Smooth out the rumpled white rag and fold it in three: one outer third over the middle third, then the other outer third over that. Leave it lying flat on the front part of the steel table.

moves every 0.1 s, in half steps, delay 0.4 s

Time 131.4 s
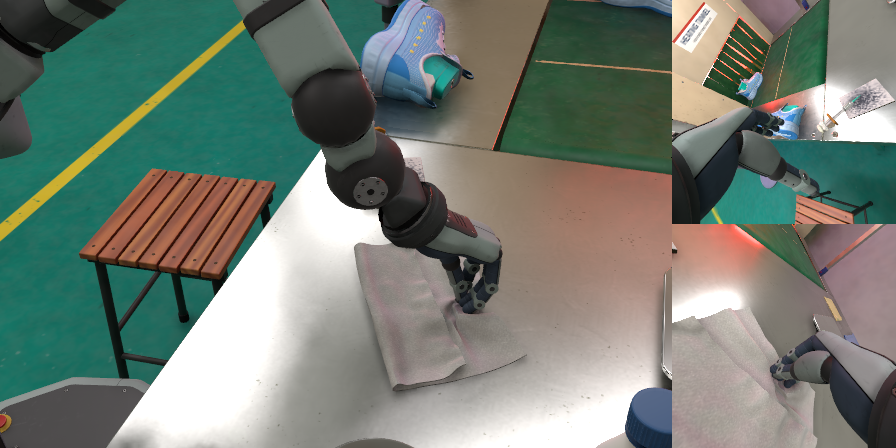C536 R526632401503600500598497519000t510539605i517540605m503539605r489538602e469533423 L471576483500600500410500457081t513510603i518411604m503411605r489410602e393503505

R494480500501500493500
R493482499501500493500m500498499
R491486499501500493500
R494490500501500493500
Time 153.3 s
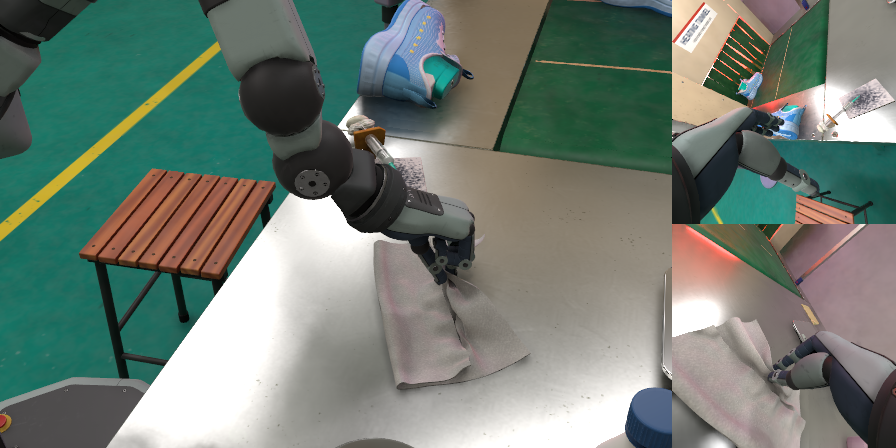C536 R521624400520598502597480512000t512532606i515543605m506537554r491536548e465526422 L471576483500600500410500457081t513510603i518411604m503411605r489410602e393502505

R498498501
R496498502499500498500
R492500501500500494500
R487502501502500488500
R485504500503500486500
R482504499502500484500
R482504499501500482500
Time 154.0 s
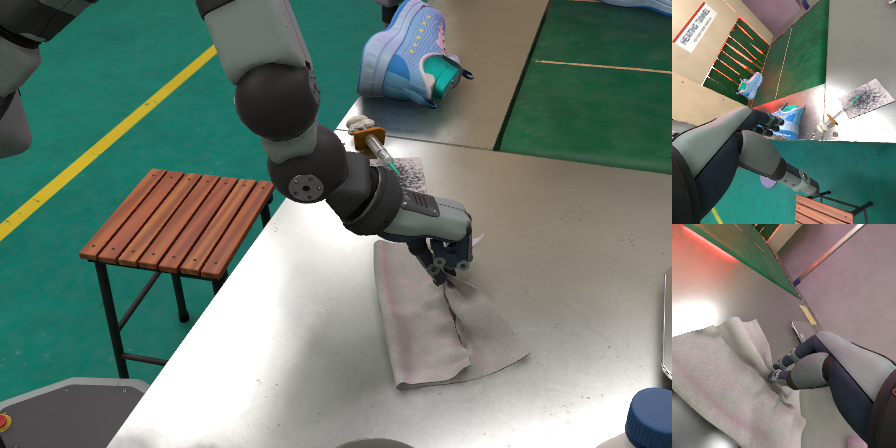C536 R521624400521598503597478511000t512532606i515543605m506537554r491536548e465526422 L471576483500600500410500457081t513510603i518411604m503411605r489410602e393502505

R482506499501502480500
R482506499502502480500
R482508499502500480500
R482508499502500480500e522548400
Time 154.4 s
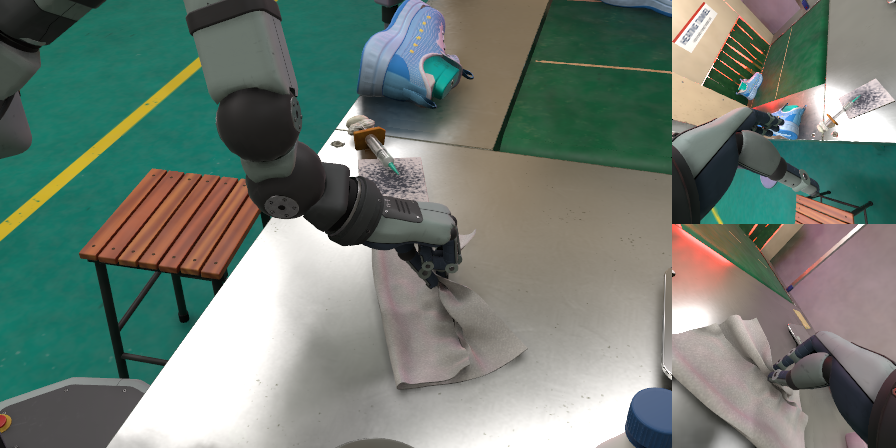C536 R519625400531595504594469511000t512532606i515543605m506537554r491536548e467528418 L471576483500600500410500457081t513510603i518411604m503411605r489410602e393502505

R482510499503500481500e509554369
R484508498502500484500e489560347
R486504497500500485500e473564349
R489500500501500487500e459566368
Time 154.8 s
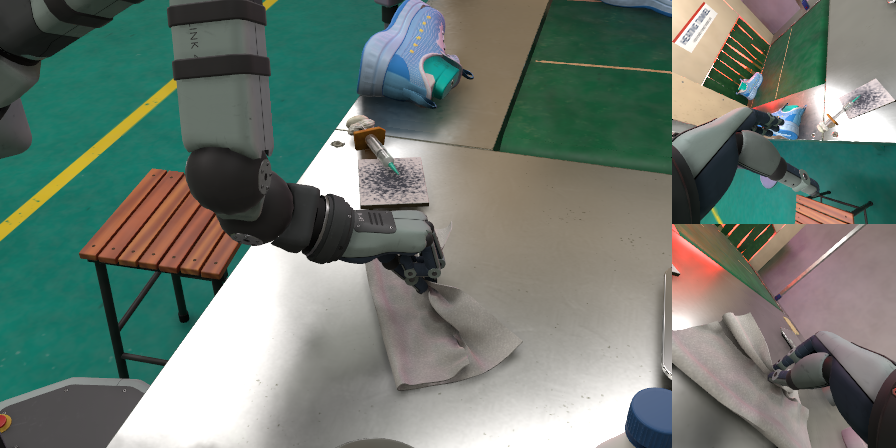C536 R516627400544590505589456509000t512532606i515543606m506537554r491536548e472534407 L471576483500600500410500457081t513510603i518411604m503411605r489410602e393502505

R491500499500500489500e463552409
R496498500
hold
hold
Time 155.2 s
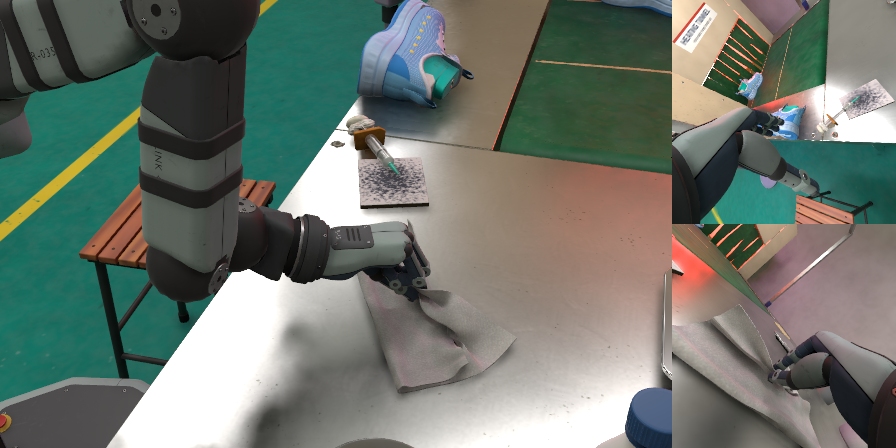C536 R513628399555584506583445508000t512532606i515543606m506537554r491536548e470546376 L471576483500600500410500457081t513510603i518411604m503411605r489410602e393502505

hold
hold
hold
hold
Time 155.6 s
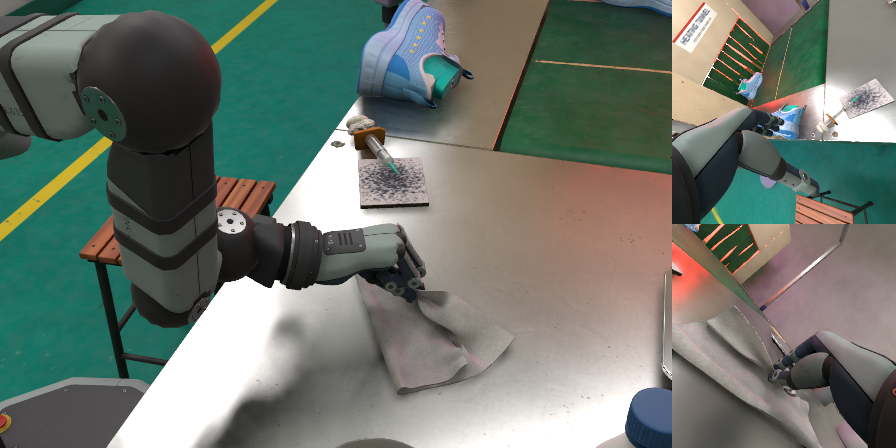C536 R513628399559581506581441508000t512532606i515543606m506537554r491536548e466553365 L471576483500600500410500457081t513510603i518411604m503411605r489410602e393503505

R496500502
hold
hold
hold
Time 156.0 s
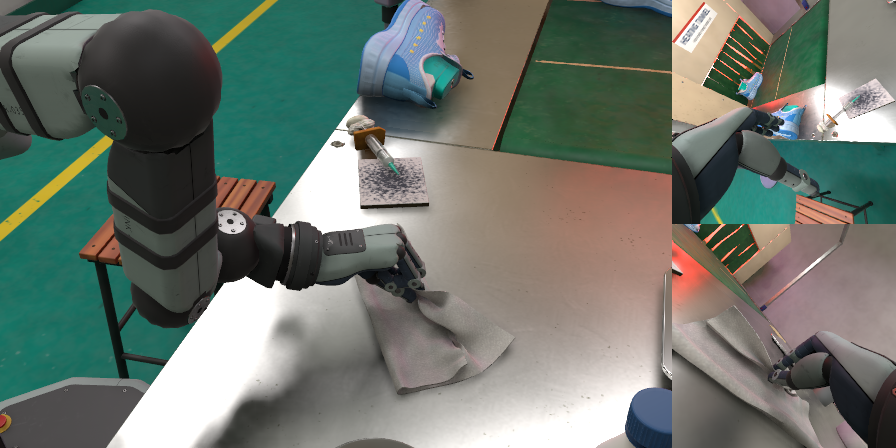C536 R513628399558581506581441508000t512532606i515543606m506537554r491536548e466553365 L471576483500600500410500457081t513510603i518411604m503411605r489410602e393503505

hold
R498498505500498504500t501511497i500493498r500500501e499478509
R498498505498498512500t501501499i499502500m500500503r500499503e499450524
R498498505498498516500t501491499i498513500m500500505r500498506e499428539
R496498506498496520500t501488499i498516500m500501506r500498506
R495496504496494523500t501488499i498516499m500500505
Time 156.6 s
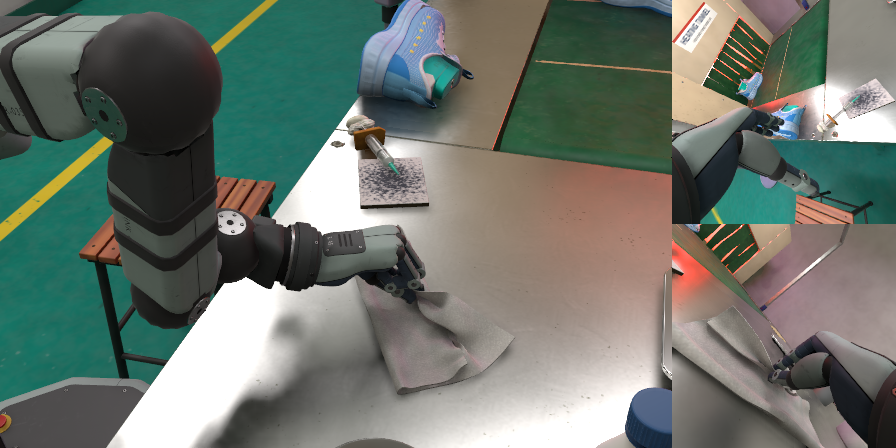C536 R513629399558581506581441508000t512532606i515543606m506537554r491536548e466553365 L471576483500600500410500457081t513510603i518411604m503411605r489410602e393503505

R496494502497496525500t500493499i499509499r500500502
R498494501495496526500
R497494499495496526500
R498494501495496526500
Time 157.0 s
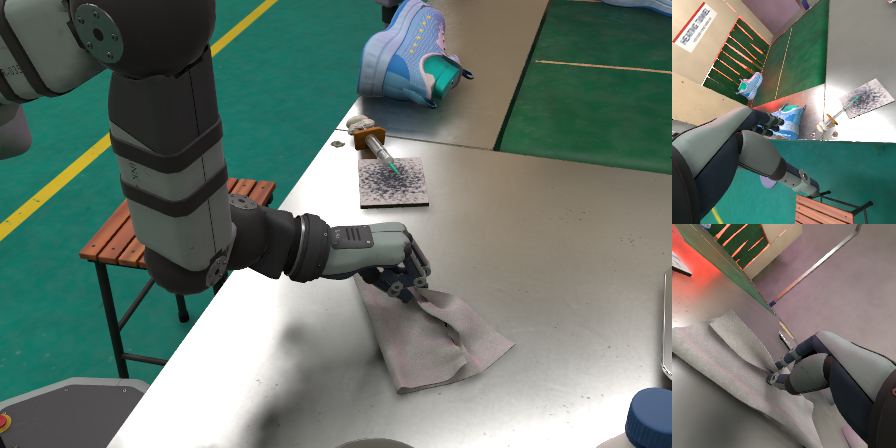C536 R513629400549587506586451510005t513526605i514551606m506537559r491534553e465539373 L471576483500600500410500457081t513510603i518411604m503411605r489410602e393503505

R498494501496496523500i500499500
R498494501497496519500
R499494503499496513500
R499496503499498507500
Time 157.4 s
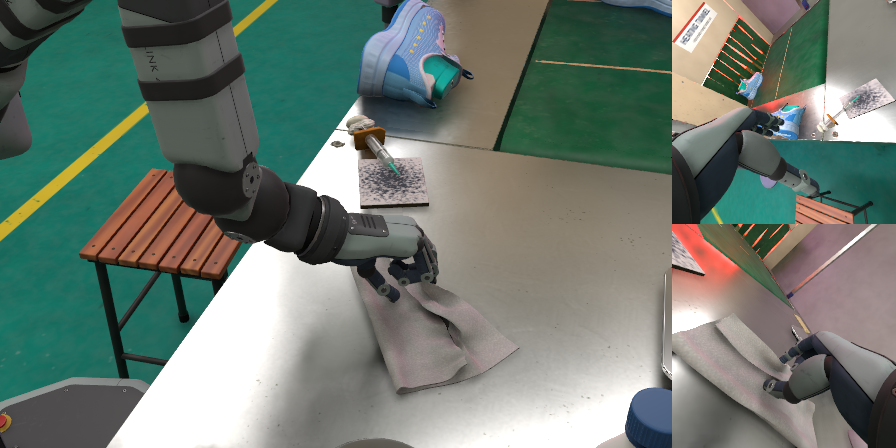C536 R512629401532595505593468515016t513519604i513560605m506537562r491534555e463525389 L471576483500600500410500457081t513510603i518411604m503411605r489410602e393503505

hold
hold
hold
hold
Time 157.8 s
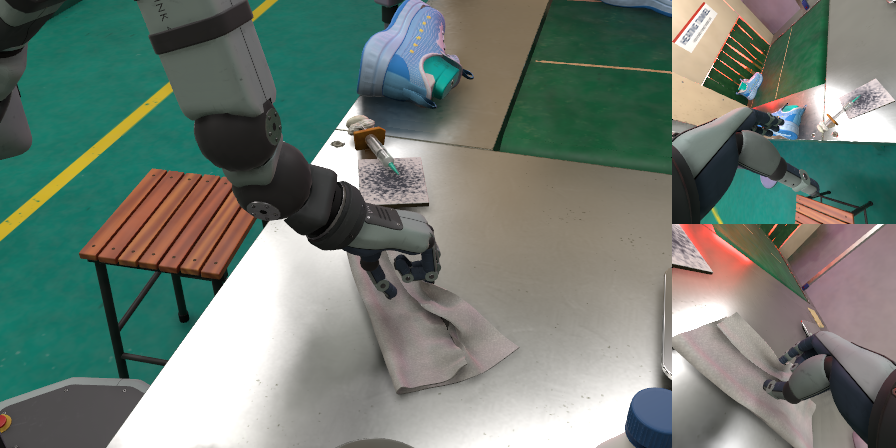C536 R512628401518598504596481519016t513519604i513559605m506537562r491534555e461520397 L471576483500600500410500457081t513510603i518411604m503411605r489410602e393503505

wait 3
R499498503500500504500
R499498503498500512500
R501496502497500519500
R501496502496500521500
R501496502494500522500
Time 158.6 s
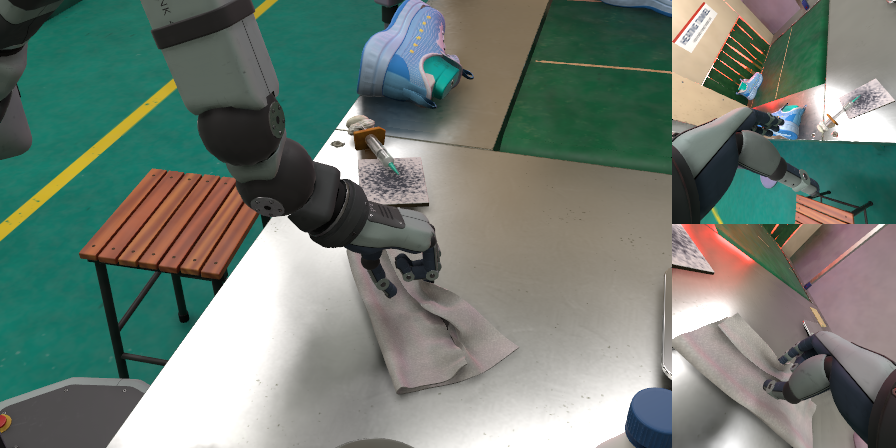C536 R512628401517598503597483519016t513519604i513559605m506537562r491534555e461520398 L471576483500600500410500457081t513510603i518411604m503411605r489410602e393503505

R501498502494500522500
R501498502497502519500
R500500500497502514500
R498500501499500507500
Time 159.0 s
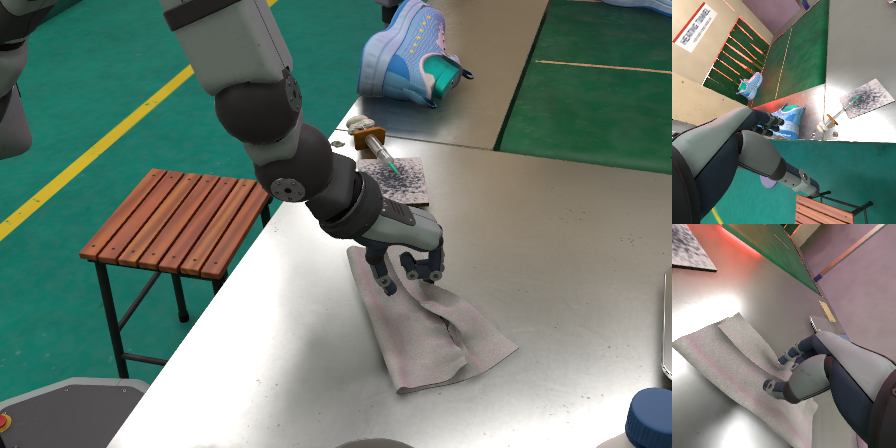C536 R512628401505600501598495519016t513519604i513559605m506537562r491534555e460518403 L471576483500600500410500457081t513510603i518411604m503411605r489410602e393503505

hold
hold
R501498502499500507500t500501500
R505498502496500512500t500504500i500496500
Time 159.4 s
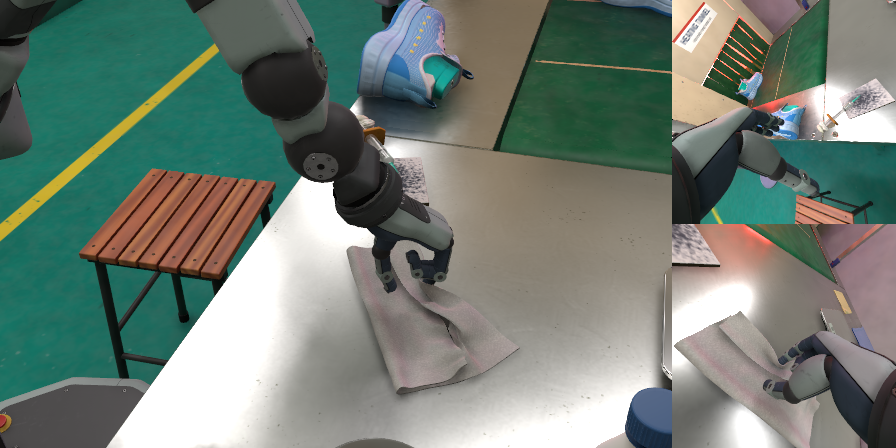C536 R512628401491600498598509518016t513519604i513559605m506537562r491534555e460518407 L471576483500600500410500457081t513510603i518411604m503411605r489410602e393503505

R507496501497498514500
R505496502498498512500t500504500
R501498502499500507500t500501500i500499500
R498498501499500503500t500503499i500497499
